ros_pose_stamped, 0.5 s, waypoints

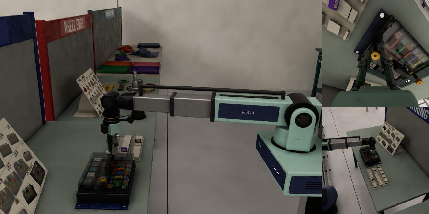R 769 -140 956, 0 0 -100, -63 77 0, 24. Base. Camera 556 1092 1578, 0 -95 -32, -100 -1 2
pose: {position: {x: 0.7689, y: -0.1401, z: 0.9561}, orientation: {x: -0.336, y: 0.942, z: 0.001, w: 0.001}}
gripper: {position: 0.0241}
base: {forward: 0.0000, left: 0.0000, turn_left: 0.000}

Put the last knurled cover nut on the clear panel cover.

pose: {position: {x: 0.7689, y: -0.1401, z: 0.9541}, orientation: {x: 0.003, y: 1.000, z: 0.001, w: 0.001}}
gripper: {position: 0.0353}
